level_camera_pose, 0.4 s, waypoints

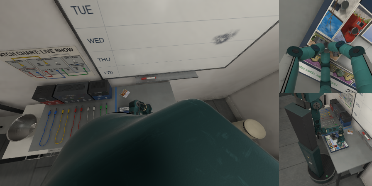R 63 832 215, 12 99 -9, -98 10 -18, 8, tips 0 -11 151, 13 7 152, -10 6 152. Base. Head -39 63. Camera 1686, 0 89 46, 100 0 0
R516708304512599491402510482008t500500500i500500500m500500500 B500500500 E500500

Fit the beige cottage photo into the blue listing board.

R516708303512599491402510482016t500495500i504503500m495503500
